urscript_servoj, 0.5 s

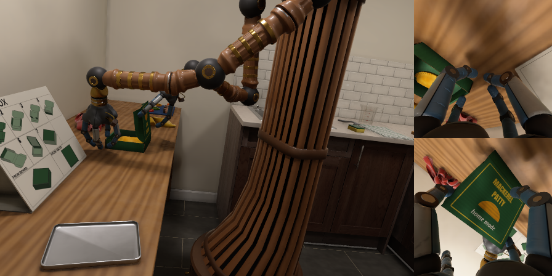R joints -21 -16 -3 127 -28 -77 -53, 563 -169 1017, 67 -20 -72, 29 96 0, 176, tips 0 -97 180, 92 0 179, 2 99 179, -144 0 159. L joints -13 40 -17 48 24 -84 -83, 745 -68 882, -6 -22 -97, 28 93 -23, 79, tips 0 15 180, 30 0 179, -2 -84 180, -30 0 179. Torso joints 570. Camera 733 1163 1297, -33 -90 -28, -94 30 13
servoj([-0.3602, -0.2707, -0.0451, 2.2233, -0.4856, -1.3360, -0.9200]) # right
rq_move(25) # right
set_thumb([0.000, -0.097, 0.180]) # right
set_index([0.092, 0.000, 0.179]) # right
set_middle([0.002, 0.099, 0.179]) # right
set_ring([-0.144, 0.000, 0.159]) # right
servoj([-0.2201, 0.6907, -0.2934, 0.8333, 0.4131, -1.4677, -1.4439]) # left
rq_move(152) # left
set_thumb([0.000, 0.015, 0.180]) # left
set_index([0.030, 0.000, 0.179]) # left
set_middle([-0.002, -0.084, 0.180]) # left
set_ring([-0.030, 0.000, 0.179]) # left
set_torso([0.570])

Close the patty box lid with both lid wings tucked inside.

servoj([-0.3581, -0.2703, -0.0420, 2.2253, -0.4724, -1.3355, -0.9243]) # right
rq_move(44) # right
set_thumb([0.000, -0.096, 0.179]) # right
set_middle([0.000, 0.094, 0.179]) # right
set_ring([-0.143, 0.000, 0.159]) # right
servoj([-0.2251, 0.6916, -0.3002, 0.8284, 0.3999, -1.4648, -1.4330]) # left
rq_move(156) # left
set_index([0.030, 0.001, 0.179]) # left
set_middle([-0.003, -0.080, 0.180]) # left
set_ring([-0.031, 0.000, 0.179]) # left
